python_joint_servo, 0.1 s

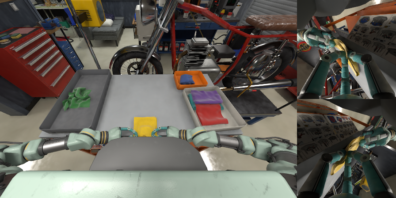R joints 28 54 -78 132 46 -27 12, 288 -34 905, 20 85 -49, 23 45 86, 0, tips 0 -9 148, 5 6 147, -4 7 147. L joints 25 62 -76 132 50 -20 4, 285 80 908, 23 -84 -49, -25 44 -86, 1, tips 0 9 148, 8 -6 147, -2 -7 147. Torso joints 457. Base. Head 0 52. Camera 97 0 1486, 62 0 -79, 0 -100 0
right.servo_j([0.491, 0.947, -1.362, 2.297, 0.798, -0.470, 0.218])
right.gripper.move(0.000)
right.move_thumb(0.000, -0.009, 0.148)
right.move_index(0.005, 0.006, 0.147)
right.move_middle(-0.004, 0.007, 0.147)
left.servo_j([0.433, 1.084, -1.320, 2.311, 0.878, -0.353, 0.074])
left.gripper.move(0.001)
left.move_thumb(0.000, 0.009, 0.148)
left.move_index(0.008, -0.006, 0.147)
left.move_middle(-0.002, -0.007, 0.147)
torso.move(0.457)
base.move(0.000, 0.000, 0.000)
head.move(0.000, 0.907)

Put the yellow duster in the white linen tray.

right.servo_j([0.756, 0.969, -1.531, 2.281, 1.166, -0.428, 0.169])
right.gripper.move(0.011)
right.move_thumb(0.000, 0.010, 0.138)
right.move_index(-0.013, -0.008, 0.134)
right.move_middle(0.014, -0.008, 0.133)
left.servo_j([0.730, 1.109, -1.530, 2.284, 1.398, -0.328, -0.136])
left.gripper.move(0.009)
left.move_thumb(0.000, -0.009, 0.138)
left.move_index(-0.010, 0.006, 0.135)
left.move_middle(0.014, 0.008, 0.133)
head.move(-0.001, 0.907)
